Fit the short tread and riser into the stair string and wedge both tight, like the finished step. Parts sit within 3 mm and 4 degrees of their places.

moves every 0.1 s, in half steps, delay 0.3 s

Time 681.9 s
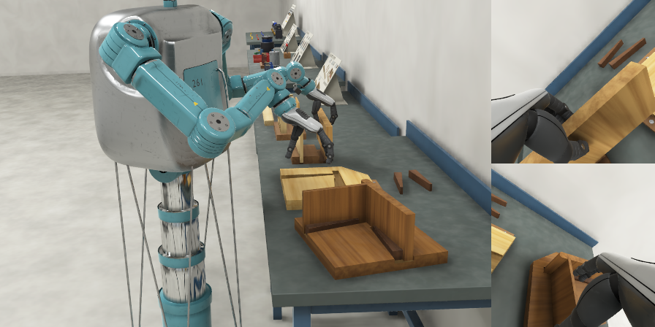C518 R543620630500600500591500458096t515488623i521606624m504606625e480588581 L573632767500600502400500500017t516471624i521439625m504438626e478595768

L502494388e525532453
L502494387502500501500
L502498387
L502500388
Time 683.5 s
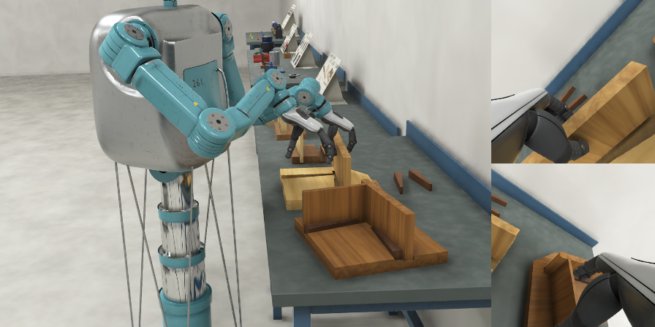C518 R543619630500600500591500458096t515488623i521606624m504606625e480588581 L576636692500600506400500500017t516471624i521439625m504439626e496612730

L510526501
L512522503
L509516505496498499500
L506512508492498500500
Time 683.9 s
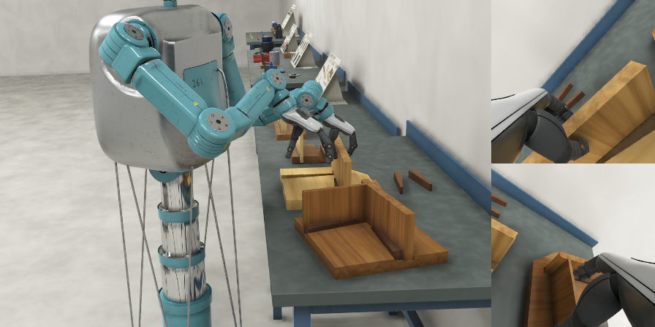C518 R543620630500600500591500458096t515488623i521606624m504606625e480588581 L576639693497600508400497500017t516471624i521439625m505439625e496612729

L503510513490500499500
L500508516492500500500
L497504520494500498500
L496502522498500499500
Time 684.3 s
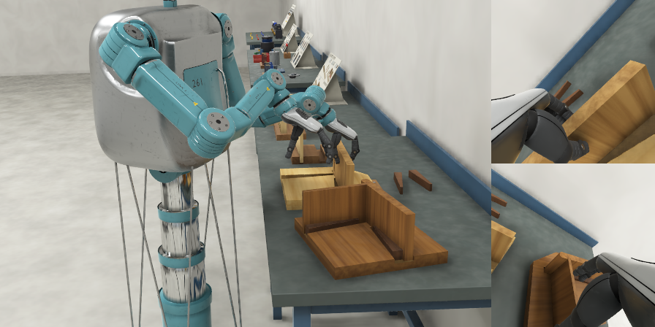C518 R543620630500600500591500458096t515488623i521606624m504606625e480588581 L578644694496600503400496500017t516471624i521439625m505439625e495612731

L498502516
hold
L499502510
hold
